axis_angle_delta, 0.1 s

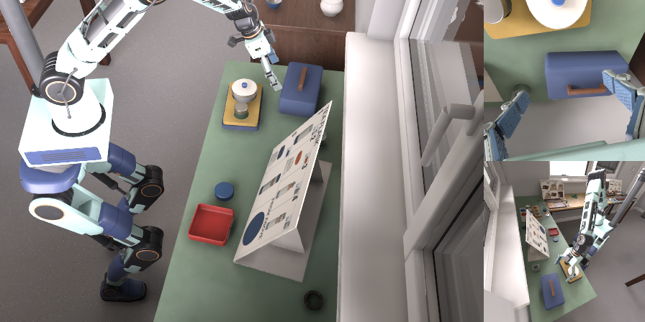R 630 200 143, 44 -4 -90, 7 100 -1, 126. Base. Camera 400 -955 1152, 6 62 -78, 99 -10 0

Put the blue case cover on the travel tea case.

position: 4.7 2.3 0.7; rotation: -0.03 -0.32 -0.95 7.7
